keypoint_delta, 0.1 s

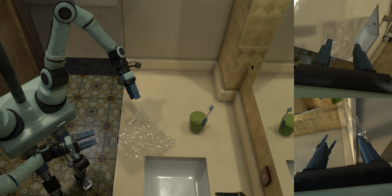R -248 1143 709, 92 0 40, 0 100 0, 70. L -51 1050 889, 39 71 -59, 39 -70 -59, 50. Camera 1961, 1 77 64, 100 -1 0

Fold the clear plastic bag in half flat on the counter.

R500500500500500500500500501 L506497492480509492491509511
